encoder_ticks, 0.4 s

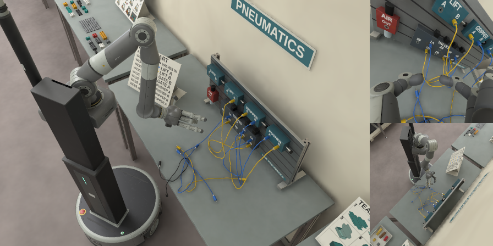R joints 50 48 -19 144 9 -88 93, 301 -458 195, 53 -69 -48, -49 -72 50, 33, tips 0 -29 158, 30 125 157, 0 27 160, -30 124 157. Torso joints 953. Base. Camera -719 -960 1515, 57 31 -76, 46 -89 -2
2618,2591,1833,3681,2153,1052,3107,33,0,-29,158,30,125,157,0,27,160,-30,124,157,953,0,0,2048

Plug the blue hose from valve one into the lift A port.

2643,2605,1869,3652,2313,1121,3150,21,0,-23,156,30,123,158,0,16,157,-30,122,159,953,0,0,2048
